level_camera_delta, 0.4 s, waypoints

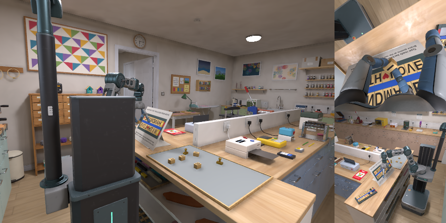R -227 246 1320, 0 100 0, 58 0 82, 21, tips 0 -20 157, 114 0 146, 0 20 157, -114 0 146. Base. Camera 417, 0 13 99, 100 -3 0

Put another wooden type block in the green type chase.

R500500500500500500485t500502499i500500500m500496498r500500500 B592500499
